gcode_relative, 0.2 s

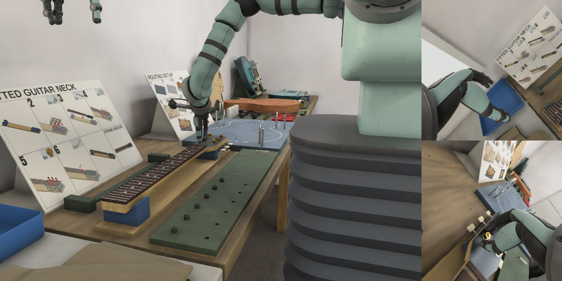R 484 -283 58, 0 0 -100, 13 -99 0, 21, tips 13 24 104, 20 56 105, 5 57 105. L 502 256 389, 0 0 -100, -100 0 0, 70, tips 12 2 105, 18 -80 105, 3 -81 105. Base. Camera 77 774 329, 32 -92 -24, -94 -33 0

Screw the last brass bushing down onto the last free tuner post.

T1 G91 G1 X-0.5 Y-0.3 Z-0.2 A-0.2 B0.2 C17.1 S21.1
T2 G91 G1 X0.0 Y0.4 Z-0.1
